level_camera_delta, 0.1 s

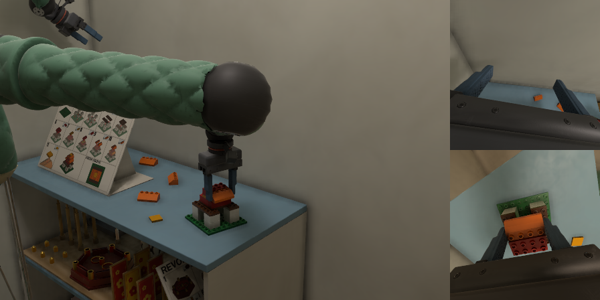R -17 548 1244, 0 100 0, -83 0 -55, 63. L -499 203 1883, 65 64 42, 65 -18 -74, 110. Base. Camera 643, 0 32 95, 100 1 0

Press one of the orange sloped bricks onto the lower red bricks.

R500508500500500500490 L500500500 B500500500
